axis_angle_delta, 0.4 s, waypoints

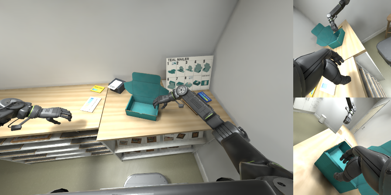R 536 -110 950, 2 22 -97, 7 97 22, 39, tips 13 13 104, 18 66 106, 3 65 106, -11 66 102, -23 68 92. L 431 458 999, 3 -8 -100, -31 95 -9, 44, tips 12 -11 104, 17 -68 105, 3 -67 105, -11 -68 102, -23 -70 92. Base. Head -3 48. Camera 133 -2 1511, 67 -4 -74, -5 -100 0

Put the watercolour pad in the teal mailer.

right position: -2.2 -2.9 4.0; rotation: 0.02 0.00 -1.00 9.8; gripper: 4.0; thumb: 0.0 0.0 0.0; index: 0.0 0.0 0.0; middle: 0.0 0.0 0.0; ring: 0.0 0.0 0.0; little: 0.0 0.0 0.0
left position: 0.0 0.1 -0.1; rotation: -0.71 0.18 -0.68 0.3; gripper: 4.3; thumb: 0.0 -0.1 0.1; index: 0.0 0.1 0.0; middle: 0.0 0.0 0.0; ring: 0.0 0.0 0.0; little: 0.0 0.0 0.0
base: 0.0 0.0 0.0
head: -0.2 0.0
